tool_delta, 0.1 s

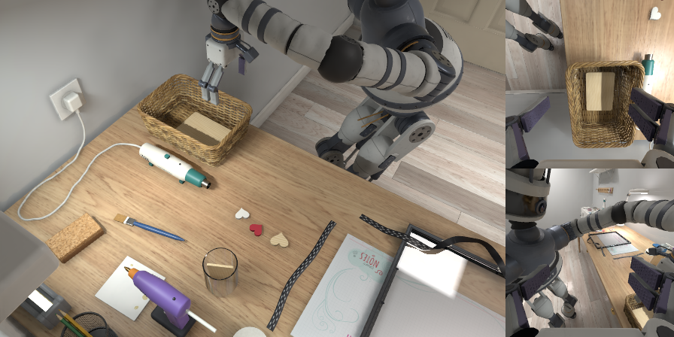R 77 497 972, 62 34 -71, -75 -1 -66, 120. L -50 672 794, 0 100 0, -57 0 -82, 120. Camera 858, 2 78 62, 100 -2 0

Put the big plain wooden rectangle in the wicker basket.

done
